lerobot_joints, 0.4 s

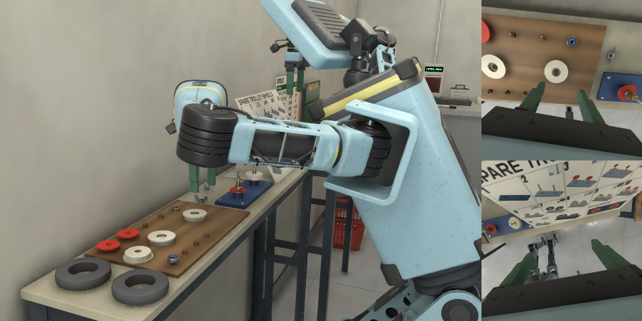R joints 17 128 44 113 -44 96 -135, 365 -300 285, 0 0 -100, 0 -100 0, 110. L joints 130 49 -90 117 -80 93 -120, 446 211 88, 1 -1 -100, -15 -99 0, 62. Torso joints 381. Base. Camera -41 1190 421, 36 -90 -24, -93 -38 2
{"right_j1.pos": 17.0, "right_j2.pos": 128.5, "right_j3.pos": 43.7, "right_j4.pos": 113.0, "right_j5.pos": -44.4, "right_j6.pos": 96.4, "right_j7.pos": -135.1, "right_grip.pos": 100, "left_j1.pos": 130.3, "left_j2.pos": 49.5, "left_j3.pos": -90.5, "left_j4.pos": 117.4, "left_j5.pos": -80.0, "left_j6.pos": 93.3, "left_j7.pos": -120.2, "left_grip.pos": 57, "t1.pos": 380.7, "forward.pos": 0.0, "left.pos": 0.0, "turn_left.pos": 0.0}

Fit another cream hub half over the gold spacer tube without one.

{"right_j1.pos": 17.0, "right_j2.pos": 128.5, "right_j3.pos": 43.7, "right_j4.pos": 113.1, "right_j5.pos": -44.5, "right_j6.pos": 96.4, "right_j7.pos": -135.0, "right_grip.pos": 100, "left_j1.pos": 128.2, "left_j2.pos": 63.1, "left_j3.pos": -90.6, "left_j4.pos": 115.9, "left_j5.pos": -83.0, "left_j6.pos": 94.8, "left_j7.pos": -128.5, "left_grip.pos": 57, "t1.pos": 380.7, "forward.pos": -0.1, "left.pos": 0.2, "turn_left.pos": 0.0}
